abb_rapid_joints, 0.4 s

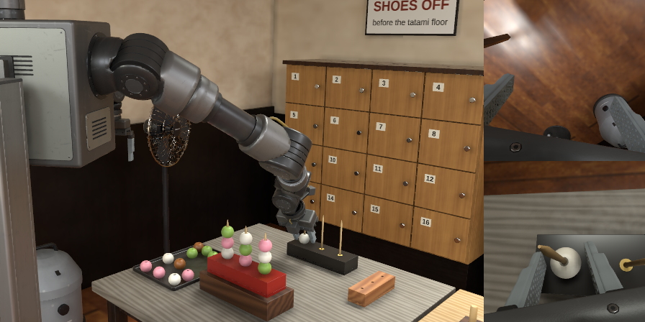R joints 38 51 -61 60 -22 -26 -87, 610 -578 60, 55 -24 -80, -39 -92 0, 45. L joints 51 -16 -14 60 4 -113 18, 650 44 276, 0 0 -100, 0 100 0, 110. Torso joints 931. Camera -961 -617 658, 96 14 -23, 15 -99 1
T_ROB_R: MoveAbsJ [37.7,50.7,-60.9,60.0,-22.1,-26.1,-86.6], vmax, fine, tool0;
T_ROB_R: g_MoveTo 45.0;
T_ROB_L: MoveAbsJ [51.4,-15.9,-14.0,59.5,3.6,-112.7,17.7], vmax, fine, tool0;
T_ROB_L: g_MoveTo 110.0;
Set_torso [930.9];

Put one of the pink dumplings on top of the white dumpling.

T_ROB_R: MoveAbsJ [31.9,57.6,-57.5,79.4,-23.9,-36.5,-79.8], vmax, fine, tool0;
T_ROB_L: MoveAbsJ [51.4,-15.9,-14.0,59.8,3.6,-113.0,17.7], vmax, fine, tool0;
Set_torso [929.9];
